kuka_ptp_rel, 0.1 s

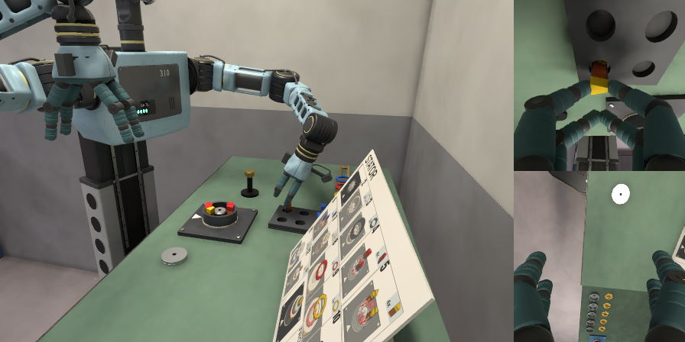R joints 110 78 -76 123 113 -115 23, 341 -304 321, 0 0 -100, 88 47 0, 112, tips 19 -66 131, 19 66 131, -19 66 131, -19 -66 131. L joints 83 34 -99 80 108 -88 150, 448 145 59, -39 -11 -91, 28 -96 0, 13, tips 19 15 130, 19 -15 131, -19 -5 127, -19 7 127. Torso joints 729. Base. Camera 867 -594 451, -53 77 -35, 82 57 0

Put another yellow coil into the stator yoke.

L: PTP_REL {A1 1.42, A2 0.39, A3 0.20, A4 0.82, A5 0.93, A6 -1.00, A7 0.63}
L: GRIP(0.0)
